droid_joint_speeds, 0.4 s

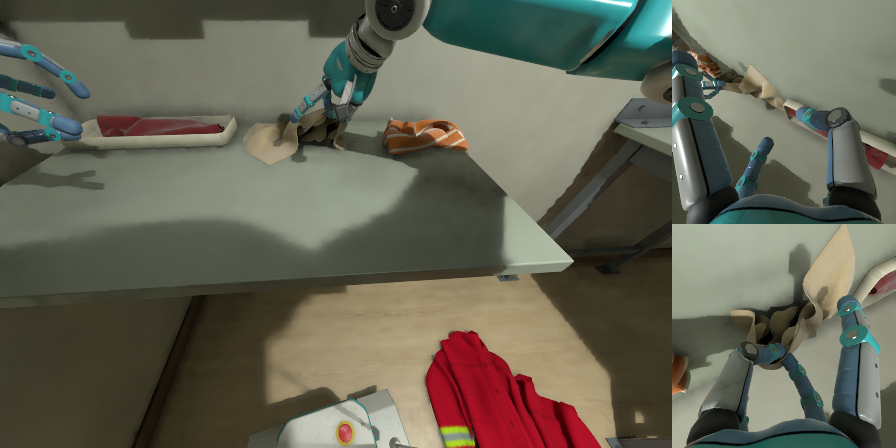R joints 53 36 -50 93 36 -64 39, 607 -129 853, 63 24 -74, 69 27 67, 0, tips 0 -8 121, 75 0 122, 0 4 119, -75 0 122. L joints 31 44 -15 101 76 -67 -27, 539 229 900, 42 -64 -64, -36 53 -77, 40, tips 0 27 123, 96 0 108, 0 -26 123, -96 0 109. Torso joints 408. Base. Head -15 45. Camera 156 -21 1002, 68 -18 -71, -26 -97 0

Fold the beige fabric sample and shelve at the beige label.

[-0.02, 0.08, 0.04, 0.32, -0.02, -0.16, 0.09, 1.00, 0.000, 0.000, 0.000, 0.000, 0.000, 0.000, 0.000, 0.000, 0.000, 0.000, 0.000, 0.000, 0.00, 0.00, 0.00, 0.00, 0.00, 0.00, 0.00, 0.68, 0.000, 0.000, 0.000, 0.000, 0.000, 0.000, 0.000, 0.000, 0.000, 0.000, 0.000, 0.000, 0.000, 0.000, 0.000, 0.000, 0.00, 0.00]
